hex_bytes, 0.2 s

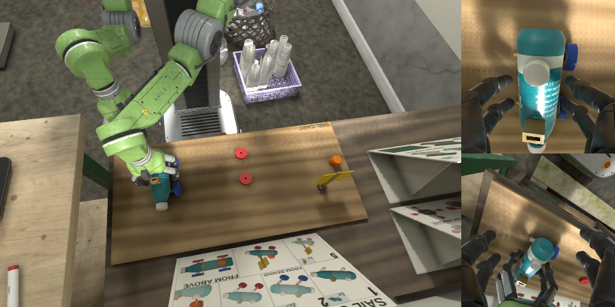R -248 616 340, 16 97 -19, 75 1 66, 110, tips 18 -63 147, 18 63 147, -18 62 147, -18 -62 147. L -183 679 229, 7 100 1, 98 -7 18, 67, tips 19 42 146, 18 -41 147, -18 -42 147, -18 42 146. Base. Camera 740, 4 91 41, 100 -5 0

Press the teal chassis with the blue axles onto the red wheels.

7FD8067FF80080080021780080080080080080080080080080080080080780B7F89BB80780B761800800800800800800800800800800800800800800800
